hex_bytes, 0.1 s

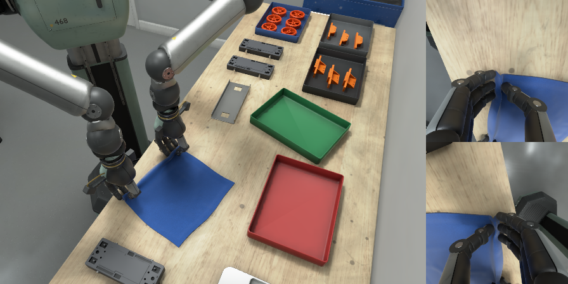R -243 756 453, 0 100 0, -81 0 59, 5, tips 0 -14 145, 23 8 147, 0 8 147, -23 7 147. L -124 756 607, 0 100 -1, 82 -1 -58, 10, tips 0 17 145, 23 -11 146, 0 -10 148, -23 -8 147. Camera 775, 0 77 64, 100 0 0

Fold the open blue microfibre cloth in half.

800800800800800800FFF8007F28018007EA8018007ED7FE8007EC801800800800800800800FFF8008208018008188008008137FF800812801
